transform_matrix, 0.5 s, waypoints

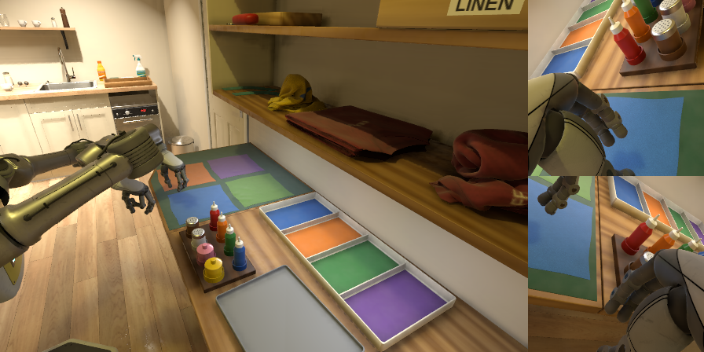R 471 92 102, 0 0 -100, 85 -53 0, 34, tips 14 26 134, 26 75 135, 7 76 135, -11 43 71. L 633 187 104, 0 0 -100, -57 82 0, 33, tips 15 -26 134, 26 -76 135, 7 -76 135, -11 -43 72. Base. Camera 337 -877 699, 51 73 -46, 82 -57 2
right matrix: 0.531 0.847 -0.001 0.471 0.847 -0.531 0.000 0.092 -0.001 -0.001 -1.000 0.102; gripper: 0.034; thumb: 0.014 0.026 0.134; index: 0.026 0.075 0.135; middle: 0.007 0.076 0.135; ring: -0.011 0.043 0.071
left matrix: -0.819 -0.574 -0.002 0.633 -0.574 0.819 0.001 0.187 0.001 0.002 -1.000 0.104; gripper: 0.033; thumb: 0.015 -0.026 0.134; index: 0.026 -0.076 0.135; middle: 0.007 -0.076 0.135; ring: -0.011 -0.043 0.072
base: 0.000 0.000 0.000

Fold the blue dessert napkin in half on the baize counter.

right matrix: 0.531 0.847 -0.002 0.471 0.847 -0.531 -0.001 0.092 -0.002 -0.001 -1.000 0.102; thumb: 0.014 0.025 0.134; index: 0.026 0.076 0.135; middle: 0.007 0.076 0.136
left matrix: -0.819 -0.574 -0.002 0.632 -0.574 0.819 0.000 0.187 0.002 0.002 -1.000 0.103; gripper: 0.034; thumb: 0.014 -0.026 0.134; index: 0.026 -0.075 0.135
base: 0.020 0.117 -0.145
